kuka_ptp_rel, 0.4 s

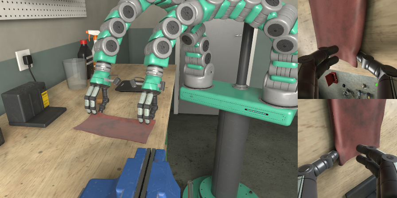R joints 5 11 6 22 3 12 -33, 731 -278 28, 41 12 -91, 87 26 42, 34, tips 0 -26 145, 12 25 146, -12 25 146. L joints -3 10 -27 17 27 18 47, 671 -80 27, 41 12 -90, -87 -26 -43, 33, tips 0 25 145, 12 -25 147, -12 -25 147. Camera 1176 350 359, -71 -60 -36, -64 77 -2

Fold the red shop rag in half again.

R: PTP_REL {A1 0.51, A2 -0.78, A3 -0.19, A4 -0.06, A5 -0.16, A6 0.86, A7 0.34}
R: GRIP(35.2)
L: PTP_REL {A1 -0.66, A2 -0.74, A3 0.48, A4 -0.05, A5 0.28, A6 0.82, A7 -0.58}
L: GRIP(34.9)
